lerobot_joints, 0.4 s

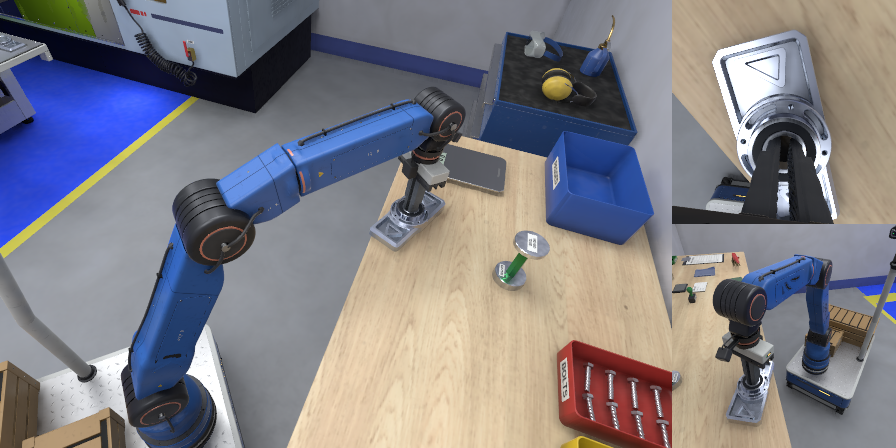R joints -4 21 63 -1 96 4, 995 -25 46, 0 -1 -100, 0 -100 1, 9. Camera 492 -545 731, 33 59 -74, 90 -42 6
{"j1.pos": -3.9, "j2.pos": 20.6, "j3.pos": 62.6, "j4.pos": -0.8, "j5.pos": 96.4, "j6.pos": 3.9, "grip.pos": 7}

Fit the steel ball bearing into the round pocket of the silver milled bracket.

{"j1.pos": -3.8, "j2.pos": 21.0, "j3.pos": 63.7, "j4.pos": -0.6, "j5.pos": 95.9, "j6.pos": 3.8, "grip.pos": 20}
